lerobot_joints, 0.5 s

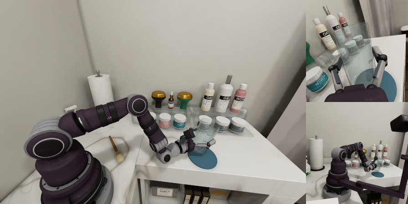R joints 6 75 -19 94 4 -80 -153, 421 -134 115, 98 -19 3, -19 -98 -8, 66. Camera 57 -268 418, 56 71 -44, 78 -62 0
{"j1.pos": 5.9, "j2.pos": 75.4, "j3.pos": -19.1, "j4.pos": 93.5, "j5.pos": 4.0, "j6.pos": -79.7, "j7.pos": -153.1, "grip.pos": 72}

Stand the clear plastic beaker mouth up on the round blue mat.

{"j1.pos": 14.6, "j2.pos": 97.5, "j3.pos": -13.6, "j4.pos": 66.1, "j5.pos": 8.5, "j6.pos": -87.2, "j7.pos": -157.7, "grip.pos": 62}
